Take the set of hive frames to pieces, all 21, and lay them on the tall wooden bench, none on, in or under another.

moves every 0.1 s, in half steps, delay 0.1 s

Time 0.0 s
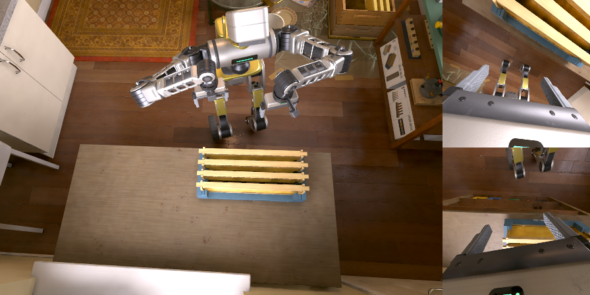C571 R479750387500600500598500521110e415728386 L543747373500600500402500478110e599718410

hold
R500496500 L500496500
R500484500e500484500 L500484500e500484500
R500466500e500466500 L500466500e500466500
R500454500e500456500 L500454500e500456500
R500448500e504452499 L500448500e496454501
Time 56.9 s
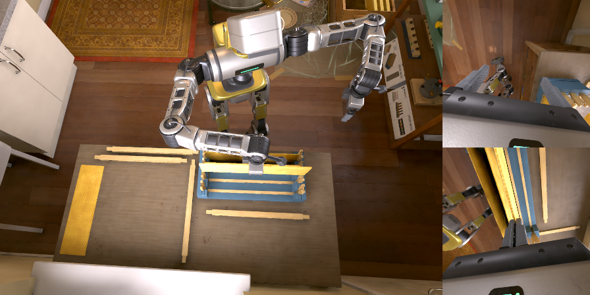C571 R519749317499600501495500400002e451708337 L619764385500600500478500403110e639723452

R451498466490518511500e477486507
R434498454487524515500
R426498448484528518500
R424500448484530518500
R425502452483530516500e476478512
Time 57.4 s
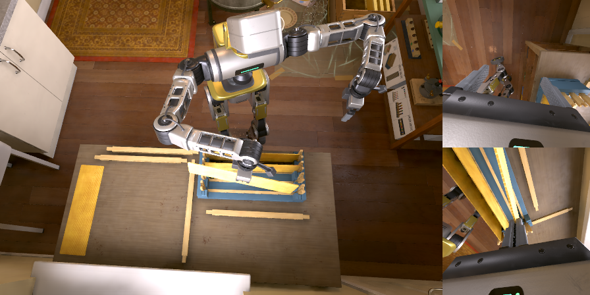C571 R505749308488599491478489403002e446705339 L619764385500600500478500403110e639723452

R424506456484528518500e477478514
R421512461484528518500e476492510
R416522467484530518500
R413528471484528518500
R412538476484528518500
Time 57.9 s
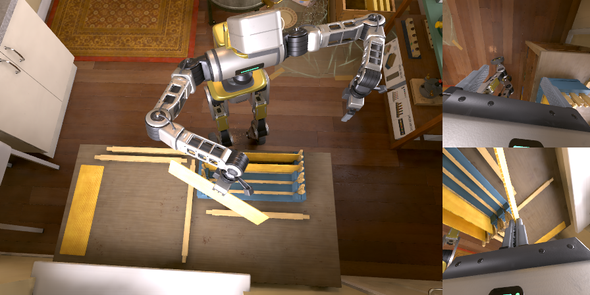C571 R483752296468593483455469416002e438703342 L619764385500600500478500403110e639723452

R413546482484528518500
R412552486486528518500
R411556488486530518500
R409556489484530518500
R409556489484528518500
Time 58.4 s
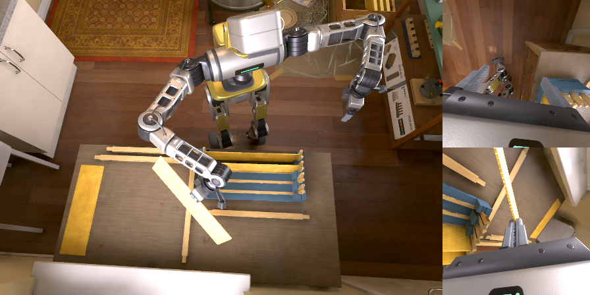C571 R458765291447583482442449437002e429709343 L619764385500600500478500403110e639723452

R409556489484528518500
R411556488484528518500
R413558488484528518500
R413558488484530518500
R411556490484530518500
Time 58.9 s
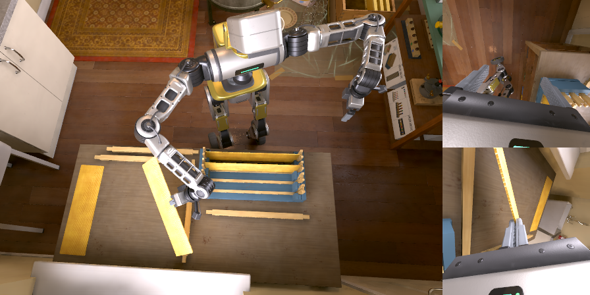C571 R433781288430570487438431463002e424718343 L619764385500600500478500403110e639723452

R411554490484528518500
R411556490483528516500
R414558494485528516500
R421556496485524516500
R436552497487520515500
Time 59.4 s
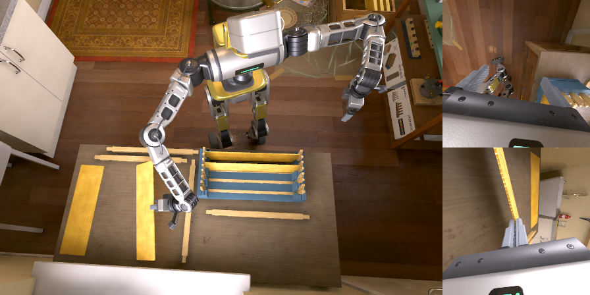C571 R408797285417556500444417492002e426730342 L619764385500600500478500403110e639723452

R461548499492512508500
R487542499497504503500
R500528500
R502516500500500500540
R502506500500500500540
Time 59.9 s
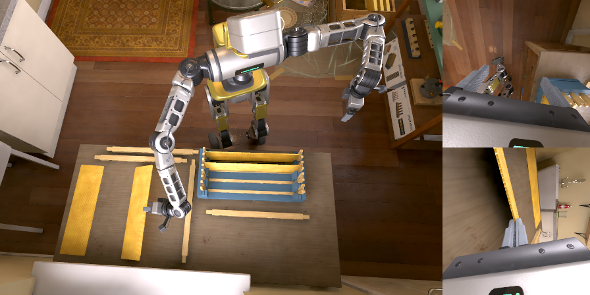C571 R399809285413550505450413503002e432741340 L619764385500600500478500402110e639723452

R502502500502500500540
R502500500502500500522
R500500500500500500500
hold
R500498500
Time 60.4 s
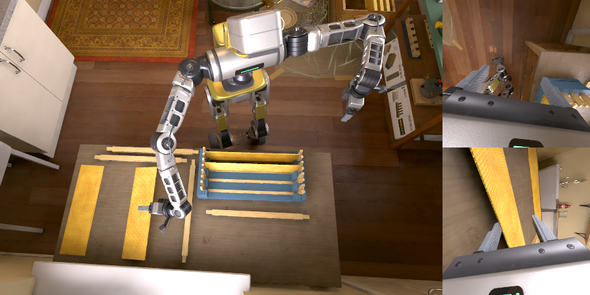C571 R399810285414550505450413503065e433742340 L619764385500600500478500403110e639723452

hold
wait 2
R508512500
R519520502
R531502501
R541474499
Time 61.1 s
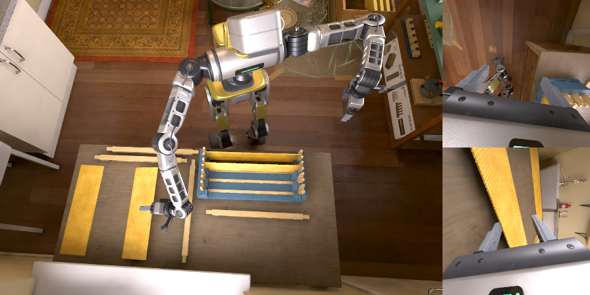C571 R401812285414550505450413503065e435744340 L619764385500600500478500403110e639723452

R545446500503494497500
R549428501506490492500
R559430505509482487500
R572440508513476485460
R576444509515474484460
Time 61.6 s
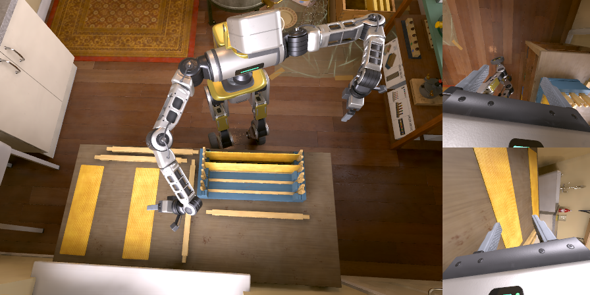C571 R414798285416555500446416495065e430732340 L619764385500600500478500403110e639723452

R576444509517472484472
R576446509517472484500
R576446509517472484500
R578446508517472484500
R580446508516474482500
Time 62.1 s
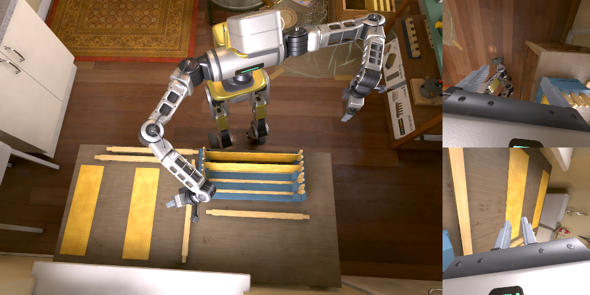C571 R436783288427568488439428467022e427721342 L619764385500600500478500402110e639723452

R580444508516474482500
R578444506517472484500
R578448508515472484500
R581450512514472482500
R581452514516472482500
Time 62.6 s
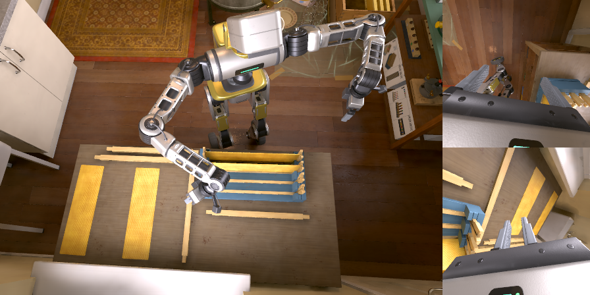C571 R458767290444581481441445441022e430713342 L619764385500600500478500403110e639723452

R579454514517472484500e529464499
R575460521515474484500e527460502
R573466532514474482500e519472502
R576480542516472482500
R576494550516472482500
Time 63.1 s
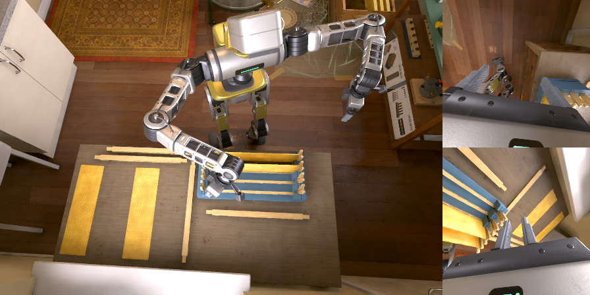C571 R479755296463591482452464420022e437705341 L619764385500600500478500403110e639723452

R574514562515474484500
R572530571515474484500
R569540576513476485500
R564546579513478485500
R558548581513478487500
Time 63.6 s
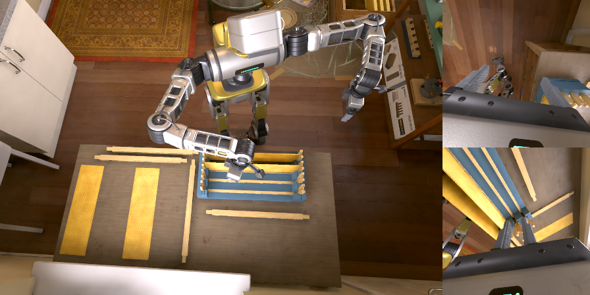C571 R500760313481597488470482406022e440707340 L619764385500600500478500403110e639723452

R556546581511480487500e519516491
R556546581511480487500e522518491
R553546578513480487500e526532488
R546538565512482489500e524534488
R536530549508486490500
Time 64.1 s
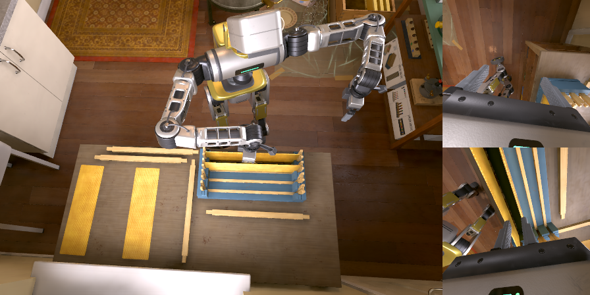C571 R515773336495600496488496401022e446713337 L619764385500600500478500402110e639723452

R519516528
R504504509501498498500
hold
hold
hold
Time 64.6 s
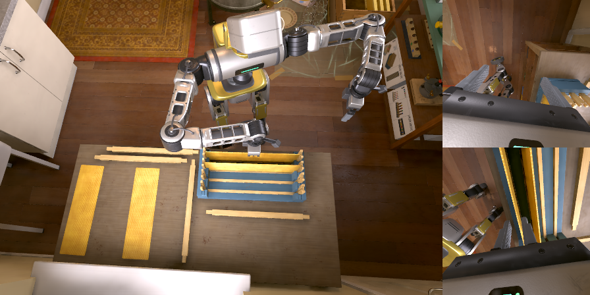C571 R520777343500600500495500400022e449716336 L619764385500600500478500403110e639723452

R502524500
R501546498
R500548498
R500540500
R500528502
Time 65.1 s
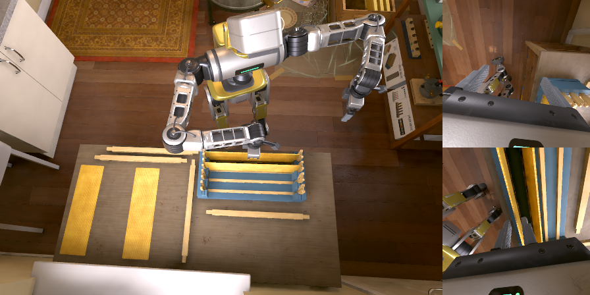C571 R520784342500600500495500400022e449720335 L619764385500600500478500403110e639723452

R500516500
hold
hold
R500500500500500500478
hold
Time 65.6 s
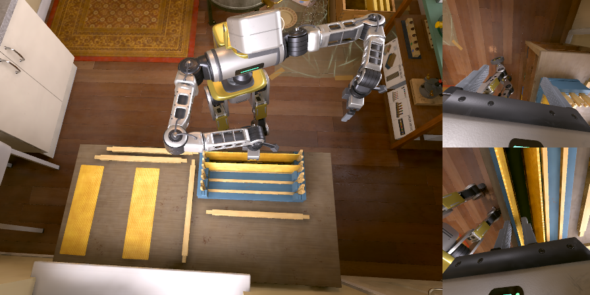C571 R520789343500600500495500400022e450723335 L619764385500600500478500403110e639723452

hold
hold
R500496500
R500472500
R500442500
R500418502
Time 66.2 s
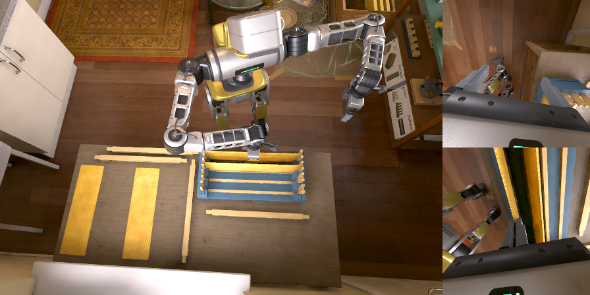C571 R520786343500600500495500400002e449721335 L619764385500600500478500403110e639723452

R500402502
R500398500
R498400499e499446513
R498406500
R500416502
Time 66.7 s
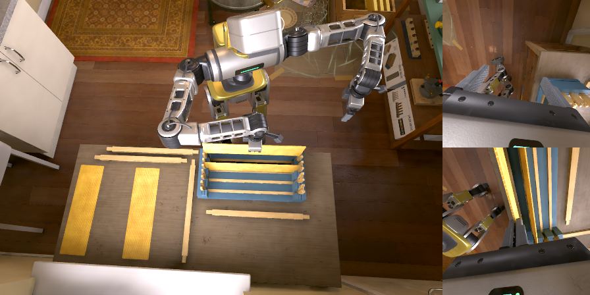C571 R520761343500600500495500400002e448709337 L619764385500600500478500403110e639723452

R500450500
hold
hold
R500500500
R497500497
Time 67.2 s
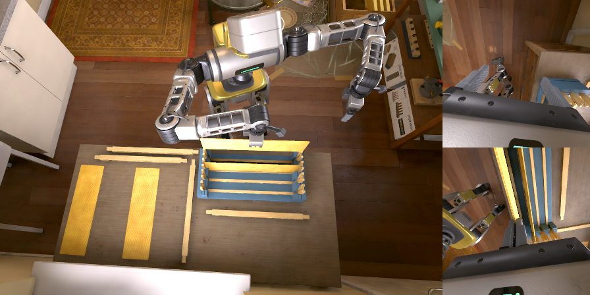C571 R520749343500600500495500400002e449704339 L619764385500600500478500403110e639723452

R487496472495510505500
R474492442491518513500
R464490424485524516500
R458490418483528516500
R455486416483528516500e499470513
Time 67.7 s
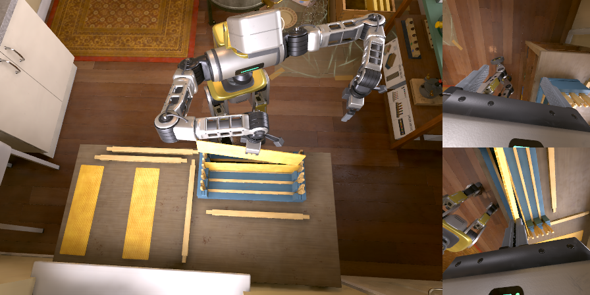C571 R515748332492600494483493402002e448702339 L619764385500600500478500403110e639723452

R455484416484528518500e506462515
R458486418484528518500e514462515
R458488418484528518500e519474510
R456486418483528516500e522486505
R454488420483528516500e526482506
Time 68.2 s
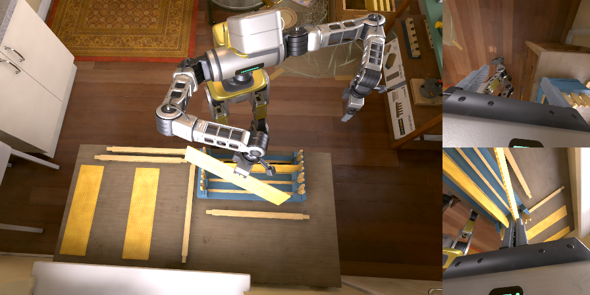C571 R503744309473595485460474412002e450695342 L619764385500600500478500402110e639723452

R452496427484528518500e526488504
R449504434484528518500e522502497
R445518441484528518500
R441528450484526518500
R436542464483526516500
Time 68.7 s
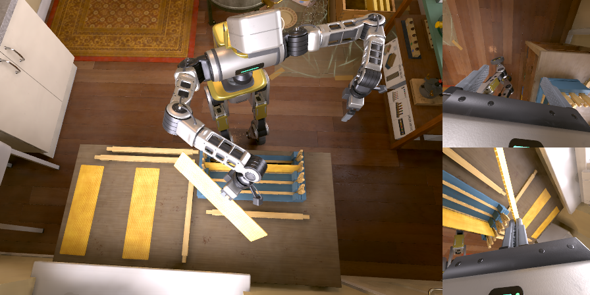C571 R489744289453586482444455431002e456694342 L619764385500600500478500403110e639723452

R434552474483528516500
R432564483486528518500
R432572491486526518500
R430578498485526516500
R430578500485526516500
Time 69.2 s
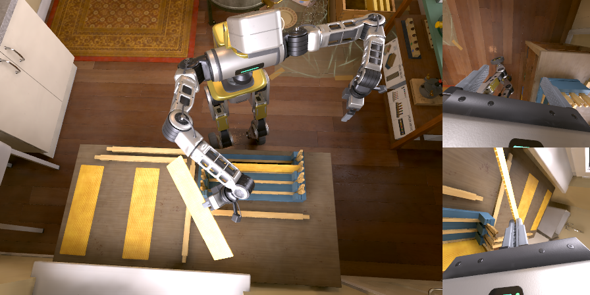C571 R470760283435574484438436454002e454702339 L619764385500600500478500403110e639723452

R430580500487524515500
R432580500487524515500
R434580501485526516500e489566490
R435578503485526516500e489576490
R433578506487524515500
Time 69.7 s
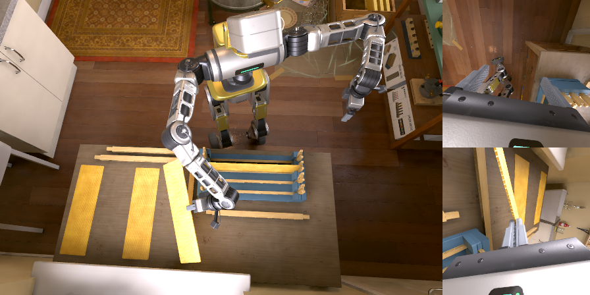C571 R451782283422562493440422479002e451717335 L619764385500600500478500403110e639723452

R435576503487524515500
R443572503487522513500e506574501
R453564503490516511500
R472554503496508507500
R490544500497504503500
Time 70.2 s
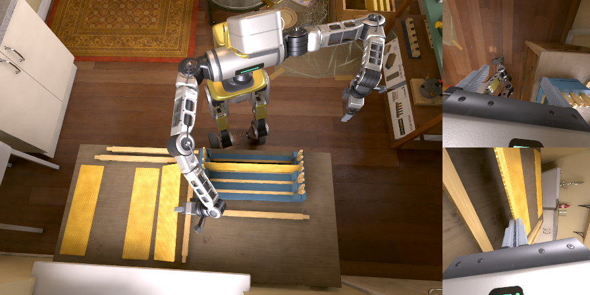C571 R434803284414551504449414501002e452737335 L619764385500600500478500403110e639723452

R500528498
R501514498500500500540
R502504500500498500540
R500500502500498500538
hold
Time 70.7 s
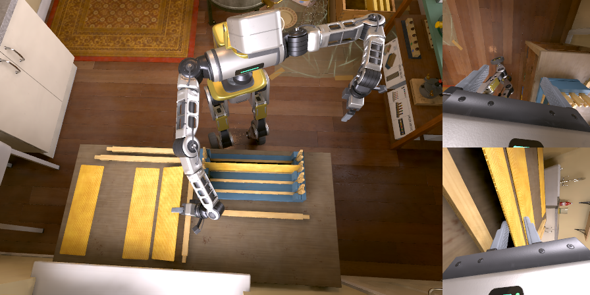C571 R433810284414550505450414503043e455743336 L619764385500600500478500402110e639723452

hold
hold
R516500498
R534496498
R545470500502498500500
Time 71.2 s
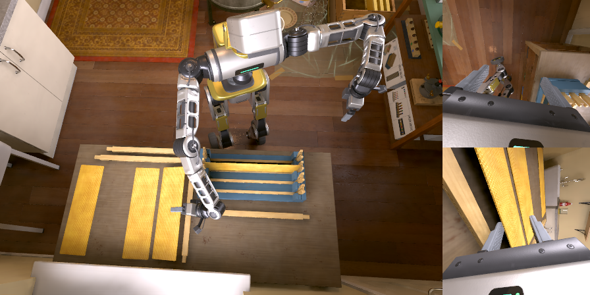C571 R436810284414550505450414503055e456743336 L619764385500600500478500403110e639723452

R548444503503494497500
R552442510508486490500
R557452515513478485500e467446498
R559458517517472484500
R559460515517472484467
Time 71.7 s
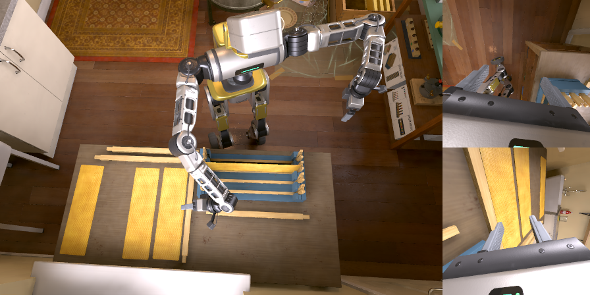C571 R450797286418557497443418489055e454732334 L619764385500600500478500403110e639723452

R559460515517472484500
R559460517516472482500
R561462516516472482500
R561464516516472482500
R561464516517472484500
